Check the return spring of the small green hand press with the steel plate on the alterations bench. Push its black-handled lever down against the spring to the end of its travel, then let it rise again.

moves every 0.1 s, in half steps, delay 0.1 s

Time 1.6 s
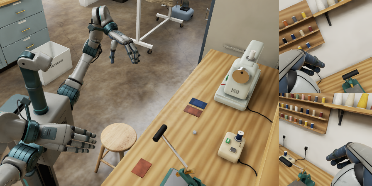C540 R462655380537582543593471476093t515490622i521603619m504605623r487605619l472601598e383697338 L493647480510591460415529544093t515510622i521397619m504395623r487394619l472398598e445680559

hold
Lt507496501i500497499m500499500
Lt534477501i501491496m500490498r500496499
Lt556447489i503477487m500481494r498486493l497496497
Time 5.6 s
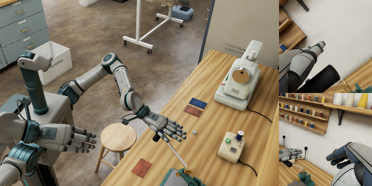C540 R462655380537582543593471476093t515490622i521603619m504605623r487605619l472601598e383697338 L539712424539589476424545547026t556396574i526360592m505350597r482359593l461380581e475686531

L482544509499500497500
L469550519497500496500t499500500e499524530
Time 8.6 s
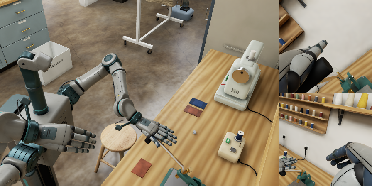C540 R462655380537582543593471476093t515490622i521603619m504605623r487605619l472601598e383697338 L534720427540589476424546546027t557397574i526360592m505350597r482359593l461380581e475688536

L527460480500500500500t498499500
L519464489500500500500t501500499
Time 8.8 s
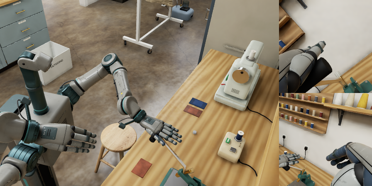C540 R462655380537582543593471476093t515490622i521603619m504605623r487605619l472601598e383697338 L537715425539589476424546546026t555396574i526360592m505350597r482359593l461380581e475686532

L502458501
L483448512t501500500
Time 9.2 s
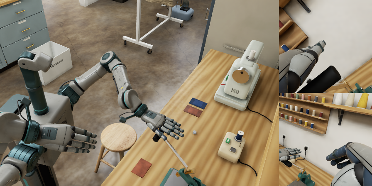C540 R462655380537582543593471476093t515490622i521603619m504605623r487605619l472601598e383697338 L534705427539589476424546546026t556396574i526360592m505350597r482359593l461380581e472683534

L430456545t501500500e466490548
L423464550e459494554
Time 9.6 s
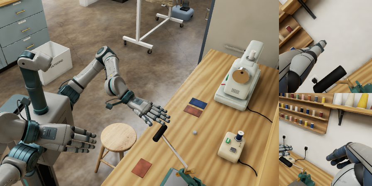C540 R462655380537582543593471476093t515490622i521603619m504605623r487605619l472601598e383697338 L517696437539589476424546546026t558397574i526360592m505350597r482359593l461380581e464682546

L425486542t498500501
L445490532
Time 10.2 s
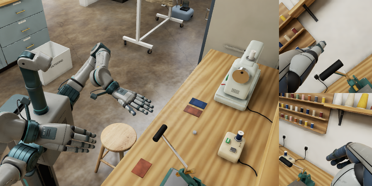C540 R462655380537582543593471476093t515490622i521603619m504605623r487605619l472601598e383697338 L505694445539589476424546546026t556396575i526360592m505350597r482359593l461380582e457683553

Lt501500500
Lt499499500
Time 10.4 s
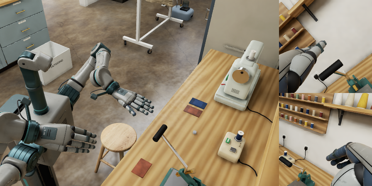C540 R462655380537582543593471476093t515490622i521603619m504605623r487605619l472601598e383697338 L505694444539589476424546546026t557396574i526360592m505350597r482359593l461380582e457683553

Lt499500500
Lt501500500
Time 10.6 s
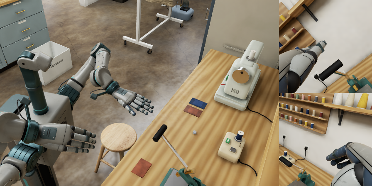C540 R462655380537582543593471476093t515490622i521603619m504605623r487605619l472601598e383697338 L505694444539589476424546546026t557396574i526360592m505350597r482359593l461380582e457683553

Lt499500500
hold
Lt499499500
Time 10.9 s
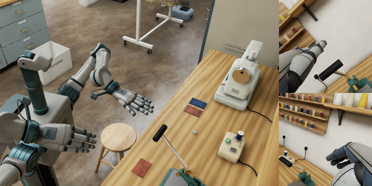C540 R462655380537582543593471476093t515490622i521603619m504605623r487605619l472601598e383697338 L505694444539589476424546546027t558397574i526360592m505350597r482359593l461380581e457683553

Lt498499500
hold
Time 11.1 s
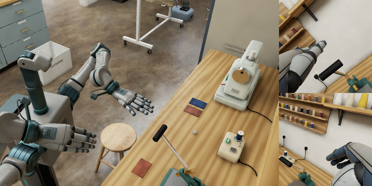C540 R462655380537582543593471476093t515490622i521603619m504605623r487605619l472601598e383697338 L505694444539589476424546546026t556396574i526360592m505350597r482359593l461380581e457683553

hold
hold
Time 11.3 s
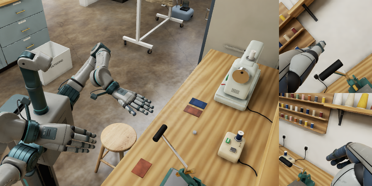C540 R462655380537582543593471476093t515490622i521603619m504605623r487605619l472601598e383697338 L505694444539589476424546546026t555396574i526360592m505350597r482359593l461380581e457683553

hold
hold
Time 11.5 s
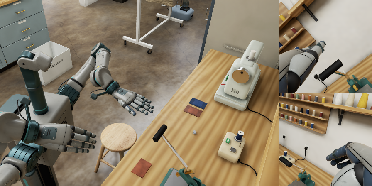C540 R462655380537582543593471476093t515490622i521603619m504605623r487605619l472601598e383697338 L505694444539589476424546546026t555396574i526360592m505350597r482359593l461380581e457683553

done
